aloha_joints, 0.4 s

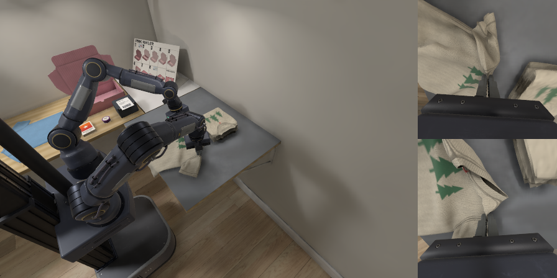R joints 10 40 20 90 -34 56 -39, 527 -174 834, 4 10 -99, 90 -43 -1, 3. L joints -15 51 14 73 -23 62 -52, 545 -11 866, 1 -17 -99, 100 4 1, 3. Torso joints 430. Base. Camera 225 -729 1582, 38 57 -73, 79 -61 -7
[-0.261, 0.895, 0.237, 1.281, -0.407, 1.079, -0.902, 0.03, 0.169, 0.704, 0.351, 1.562, -0.585, 0.974, -0.683, 0.03, 0.430, 0.000, 0.000, 0.000]

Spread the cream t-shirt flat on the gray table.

[-0.263, 0.849, 0.265, 1.256, -0.406, 1.179, -0.986, 0.00, 0.203, 0.634, 0.459, 1.499, -0.540, 1.141, -0.979, 0.01, 0.430, 0.000, 0.000, 0.000]
